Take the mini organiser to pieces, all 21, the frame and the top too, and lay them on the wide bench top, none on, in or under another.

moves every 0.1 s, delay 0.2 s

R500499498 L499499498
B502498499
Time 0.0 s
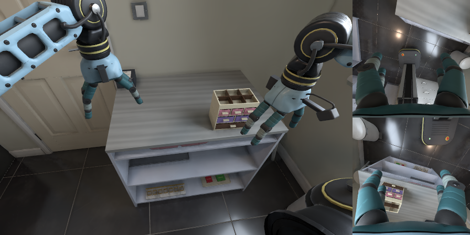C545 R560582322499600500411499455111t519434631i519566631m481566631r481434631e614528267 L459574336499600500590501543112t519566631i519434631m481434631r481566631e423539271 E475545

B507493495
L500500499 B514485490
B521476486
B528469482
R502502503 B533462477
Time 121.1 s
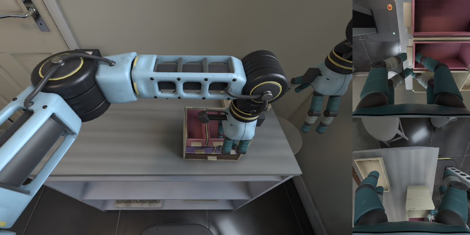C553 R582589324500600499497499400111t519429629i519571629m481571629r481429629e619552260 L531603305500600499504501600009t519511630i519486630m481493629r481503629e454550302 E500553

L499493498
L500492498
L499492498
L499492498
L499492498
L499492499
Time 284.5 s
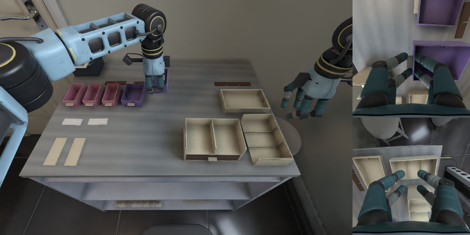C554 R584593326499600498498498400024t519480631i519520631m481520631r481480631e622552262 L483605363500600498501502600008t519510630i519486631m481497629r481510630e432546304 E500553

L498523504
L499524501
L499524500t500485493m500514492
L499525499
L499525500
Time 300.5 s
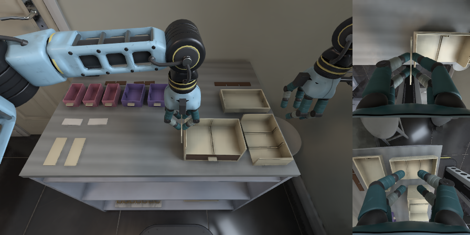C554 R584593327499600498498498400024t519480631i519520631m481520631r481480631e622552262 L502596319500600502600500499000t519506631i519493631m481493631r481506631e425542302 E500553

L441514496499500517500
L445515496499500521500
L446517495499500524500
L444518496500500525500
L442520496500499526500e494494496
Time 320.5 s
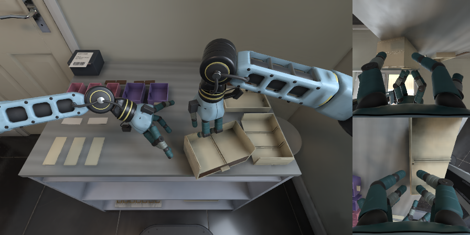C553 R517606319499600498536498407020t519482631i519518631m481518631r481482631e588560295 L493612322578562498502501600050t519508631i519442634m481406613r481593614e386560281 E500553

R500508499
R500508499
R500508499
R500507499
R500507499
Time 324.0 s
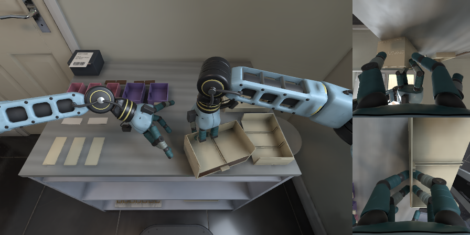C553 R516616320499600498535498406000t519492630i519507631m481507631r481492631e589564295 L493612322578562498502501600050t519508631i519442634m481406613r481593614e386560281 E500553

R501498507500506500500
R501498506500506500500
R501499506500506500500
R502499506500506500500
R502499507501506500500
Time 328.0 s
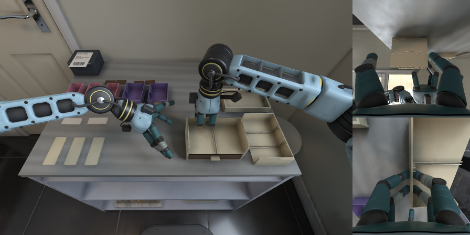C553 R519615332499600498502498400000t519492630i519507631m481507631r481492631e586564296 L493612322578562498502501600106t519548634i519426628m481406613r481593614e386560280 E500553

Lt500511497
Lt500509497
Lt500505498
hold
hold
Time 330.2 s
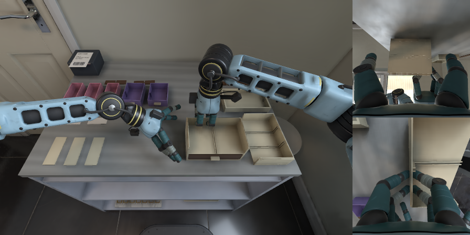C553 R519615332499600498502498400000t519492630i519507631m481507631r481492631e586564296 L499616321578562499501501600112t519575627i519425627m481406613r481593614e390562284 E500553

hold
hold
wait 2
L501500499
L503501499
L506502499
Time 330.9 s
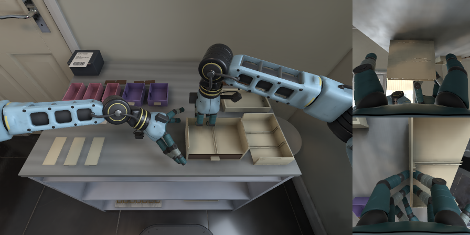C553 R519615332499600498502498400000t519492630i519507631m481507631r481492631e586564296 L502619320578562499500501600112t519575627i519425627m481406613r481593614e392563286 E500553

L507503499
L507504499
L507504499
L507504498
L508503498
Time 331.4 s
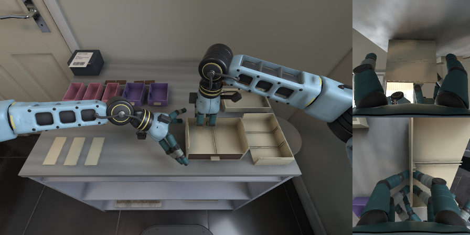C553 R518615332499600498502498400000t519492630i519507631m481507631r481492631e586564296 L504620320578562499500501600112t519575627i519425627m481406613r481593614e394563287 E500553

L507503498
L507503499
L507503499
L507503499
L507504499
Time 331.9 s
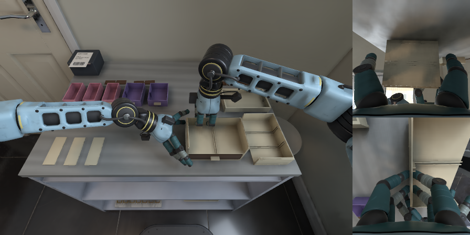C553 R518615332499600498502498400000t519492630i519507631m481507631r481492631e586564296 L507621320578562499500501600112t519575627i519425627m481406613r481594614e396564289 E500553

L507504499
hold
hold
hold
hold
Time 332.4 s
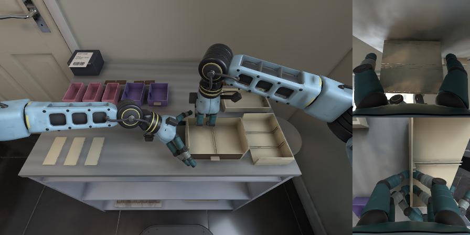C553 R518615332499600498502498400000t519492630i519507631m481507631r481492631e586564296 L509623320578562499500501600112t519575627i519425627m481406613r481594613e398564290 E500553

Lt500495503i500505503
Lt500489503i500506502
Lt500488504i500507503
Lt500491502i500505502
Lt500489502i500506502
Lt500488501
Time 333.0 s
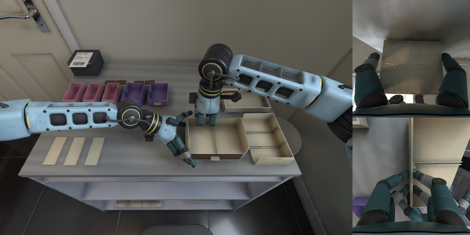C553 R518615332499600498502498400000t519492630i519507631m481507631r481492631e586564296 L509623320578562499500501600112t519565630i519431629m481406613r481594613e398564290 E500553

Lt500488501i500504501
Lt500487501i500504501
Lt500484501
Lt500481501
Lt500479501
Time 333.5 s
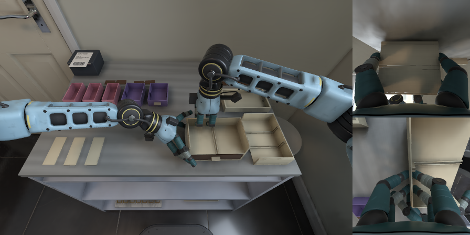C553 R518615331499600498503498400000t518492630i519507631m481507631r481493631e586564296 L509623320578562499500501600108t519557631i519433630m481406613r481594613e398564290 E500553

Lt500477500
Lt500475500i500508503
Ri500472480r500527482
hold
Lt500515500r500501500
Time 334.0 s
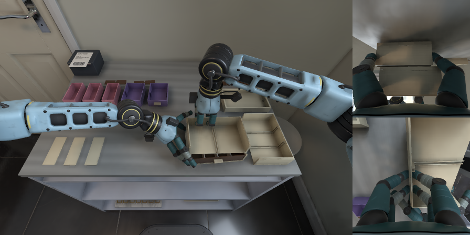C553 R518615332499600498502498400000t518492631i519507630m481507631r481493631e586564296 L509623320578562499500501600091t519537632i519430628m481406613r481594613e398564290 E500553

Lt500527499
Lt500527498
L499498500t500510498
L498498501t500497500r500499500
L497497501t500493501
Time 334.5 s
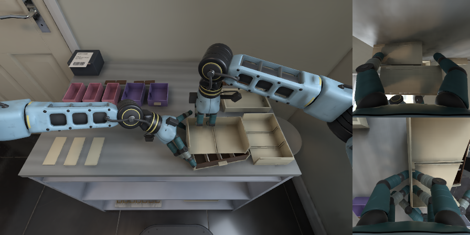C553 R519615332499600498502498400000t518492631i519506630m481507631r481493631e586564296 L509623320578562499500501600102t519555630i519438631m481406613r481594613e398564290 E500553

L496497501t500494501
L495495501
L492493501
L487489500
L482485499r500503498
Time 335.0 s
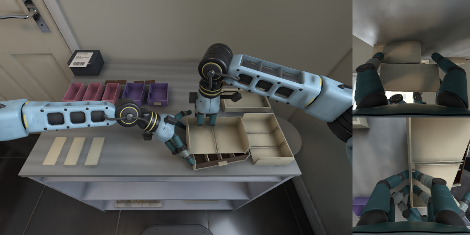C553 R519615332499600498502498400000t518492631i519506630m481507631r481493631e586564296 L508622321578562499500501600094t519548631i519438631m481406613r481591616e397564290 E500553

L477481499
L474479499
L473478499
L473478499
L473478499
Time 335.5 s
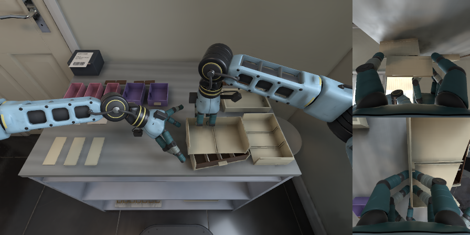C553 R519615332499600498502498400000t518492631i519506630m481507631r481493631e586564296 L499615321578562500500501600094t519547631i519438631m481406613r481594614e390561284 E500553

L473478499
L473478499
L474478499
L478481499
L483485499
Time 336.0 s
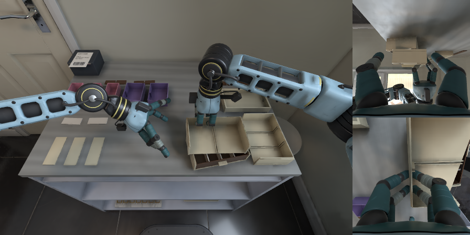C553 R519615332499600498502498400000t518492631i519506630m481507631r481493631e586564296 L490607321578562500500501600093t519547631i519438631m481406613r481594614e384559278 E500553

Ri500472481m500469478r500528482 L489491499
hold
L498498499
hold
hold
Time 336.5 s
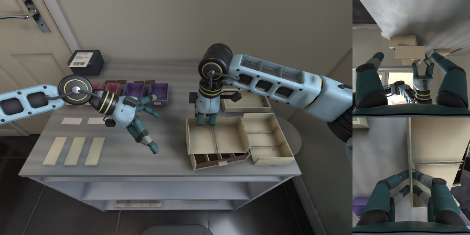C553 R519615332499600498502498400000t518492631i519506630m481507631r481492631e586564296 L484603321578562500500501600094t519547631i519438631m481406613r481594614e380558273 E500553

hold
R501497499
R501494499
R501492499
R500492499
R500492499
R500492499
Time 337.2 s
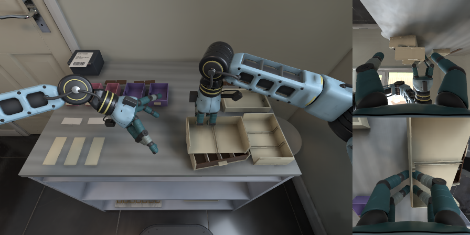C553 R519614332499600498502498400000t518492631i519507630m481507631r481492631e586564296 L484603321578562499500501600094t519547631i519438631m481406613r481594614e380558273 E500553

R500491499
R501491499
R501491499
R501491499
R500491499
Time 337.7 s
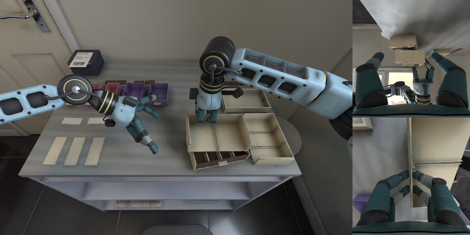C553 R519611332499600498502498400000t518492631i519507630m481507631r481492631e586562296 L484603321578562499500501600094t519547631i519438631m481406613r481594614e380558273 E500553

R500491499
R500492499
R501493499
R501495499
hold
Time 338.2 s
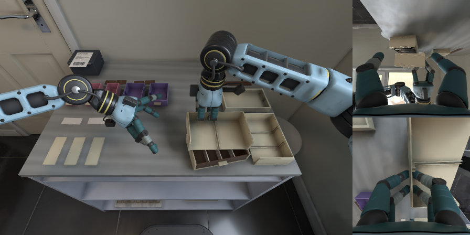C553 R519608332499600498502498400000t518492631i519507630m481507631r481492631e586561296 L484603321578562499500501600094t519547631i519438631m481406613r481594614e380558273 E500553

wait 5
R500500499
hold
hold
R501495499
R501490500
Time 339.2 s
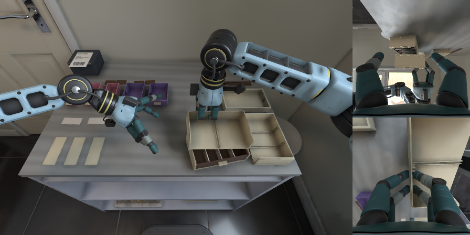C553 R519607332499600498502498400000t518492631i519507630m481507631r481492631e586561296 L484603321578562499500501600094t519547631i519438631m481406613r481594614e380558273 E500553

R499484504
R497483510
R494487519500500499500
R492493528
R489498535
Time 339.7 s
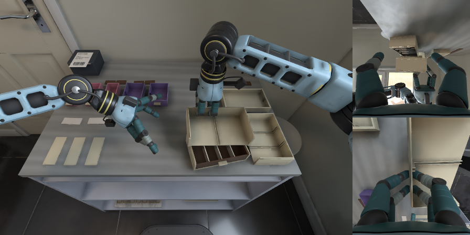C553 R518603334499600498502498400000t518492631i519507630m481507631r481492631e585559297 L484603321578562499500501600094t519547631i519438631m481406613r481594614e380558273 E500553

R488501540
R488502542
R488503543
R488503543
R489503542
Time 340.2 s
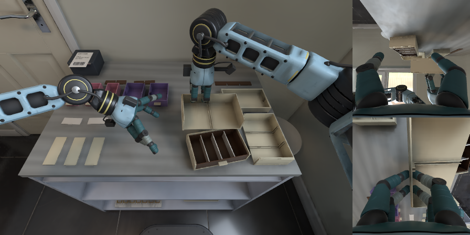C553 R514603348499600497502497400000t518492631i519507630m481507631r481492631e575557301 L484603321578562499500501600094t519547631i519438631m481406613r481594614e380557273 E500553

R489505539
R491508534
R493515525
R496521516
R499526508
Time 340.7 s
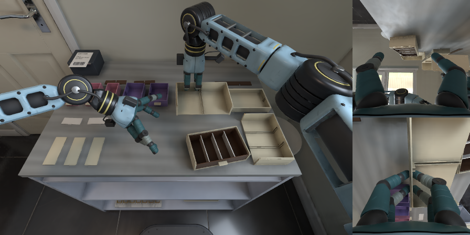C553 R509605363499600497502497400000t518492631i519506630m481507631r481493631e558555304 L484603321578562499500501600094t519547631i519438631m481406613r481594614e380557273 E500553

R501528503
R501529500
R501528499
R501525499
R501519499501500500500
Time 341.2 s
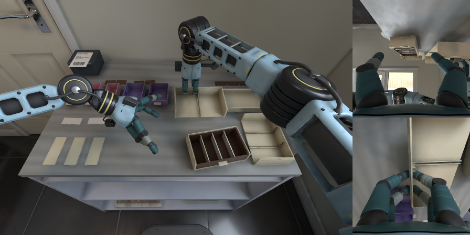C553 R509615367499600498502498400000t518492631i519506630m481507631r481493631e552558304 L484603321578562499500501600094t519547631i519438631m481406613r481594614e380557273 E500553

R501512498
hold
hold
hold
hold
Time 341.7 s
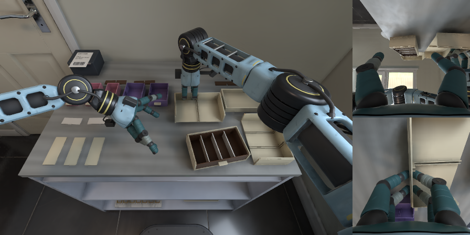C553 R509622367499600499502499400000t518492631i519506630m481507631r481493631e551562303 L484603321578562499500501600094t519547631i519438631m481406613r481594614e380557273 E500553

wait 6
R501501498
R501502498
R501504498
R501504498
R501504498
R501504498
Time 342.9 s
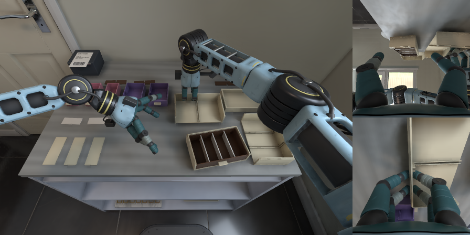C553 R509623367499600499502499400000t518492631i519506630m481507631r481493631e552562303 L484603321578562499500501600094t519547631i519438631m481406613r481594614e380557273 E500553

R501503498
R501503498
R501503498
R501504498
R501504498
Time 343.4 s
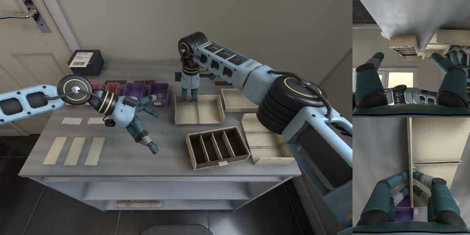C553 R509625367499600499502499400000t518492631i519506630m481507631r481493631e551563303 L484603321578562499500501600094t519547631i519438631m481406613r481594614e380557273 E500553

R501504498
R501504498
R501504498
R501504498
R501504499
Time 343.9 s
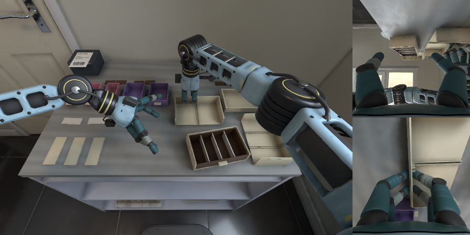C553 R509627367499600499502499400000t518492631i519506630m481507631r481493631e551564303 L484603321578562499500501600094t519547631i519438631m481406613r481594614e380557273 E500553

R501499498
hold
hold
R501499499
hold
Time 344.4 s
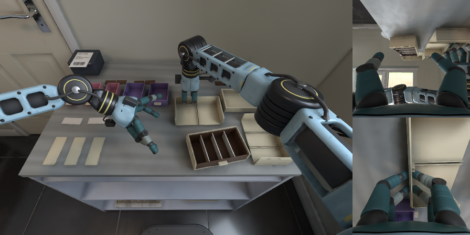C553 R509627367500600499502499400000t518492631i519506630m481507631r481492631e551564303 L484603321578562499500501600094t519547631i519438631m481406613r481594614e380558273 E500553

hold
Rt500517491i500475484m500472481r500525485
Rt500508496i500488494m500486493r500512494
Rt500499500i500501500m500501500r500499500
Rt500497500i500503500m500503500r500497500
Rt500496500i500504500m500504500r500496500
Rt500488500i500513500m500513500r500488500
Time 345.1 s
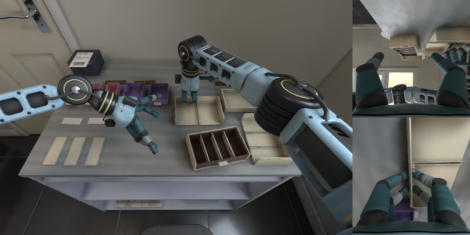C553 R509627367500600499502499400001t518490631i519508631m481508631r481491631e551564303 L484603321578562499500501600094t519547631i519438631m481406613r481594614e380557273 E500553

Rt500488500i500513500m500513500r500488500
Rt500492500i500510500m500510500r500491500
hold
Rm500501500
hold
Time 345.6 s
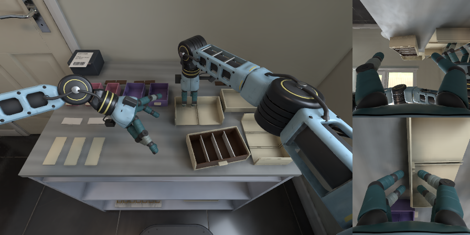C553 R509627367500600499502499400026t518478631i519521631m481521631r481479631e551564303 L484603321578562499500501600094t519547631i519438631m481406613r481594614e380557273 E500553

R501496498
R501491499
R501484499
R502477499
R502471498
R501469498
R503469497
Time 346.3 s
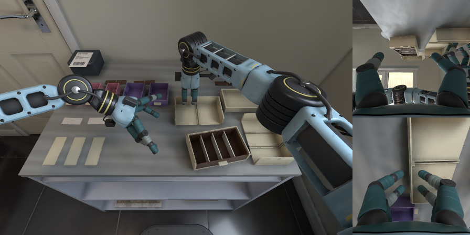C553 R509624367500600499502499400027t518478631i519521631m481522631r481478631e551563303 L484603321578562499500501600094t519547631i519438631m481406613r481594614e380557273 E500553

R505469496
R512473492
R519478488
R528483482
R536486476
